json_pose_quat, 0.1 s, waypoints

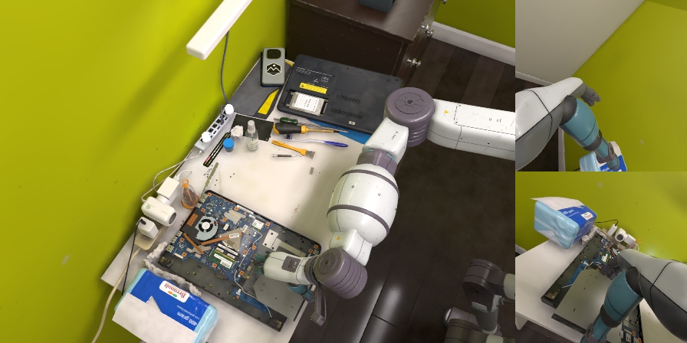R 683 302 800, 5 -1 -100, 100 1 5, 119, tips 23 -27 146, 31 119 155, 5 118 153. L 631 606 1033, 95 -22 -22, -20 -97 12, 119, tips 21 13 152, 30 -130 154, 6 -130 154. Camera 554 599 1948, 25 -42 -87, -88 -48 -2
{"right": {"position": [0.683, 0.302, 0.800], "rotation": [0.022, 0.704, 0.709, 0.015], "gripper": 0.119, "thumb": [0.023, -0.027, 0.146], "index": [0.031, 0.119, 0.155], "middle": [0.005, 0.118, 0.153]}, "left": {"position": [0.631, 0.606, 1.033], "rotation": [0.111, 0.781, -0.040, 0.614], "gripper": 0.119, "thumb": [0.021, 0.013, 0.152], "index": [0.030, -0.130, 0.154], "middle": [0.006, -0.130, 0.154]}}

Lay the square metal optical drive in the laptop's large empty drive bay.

{"right": {"position": [0.682, 0.309, 0.795], "rotation": [0.021, 0.704, 0.710, 0.018], "gripper": 0.111, "thumb": [0.021, -0.020, 0.149], "index": [0.031, 0.110, 0.156], "middle": [0.005, 0.109, 0.153]}, "left": {"position": [0.630, 0.606, 1.034], "rotation": [0.111, 0.780, -0.041, 0.614]}}
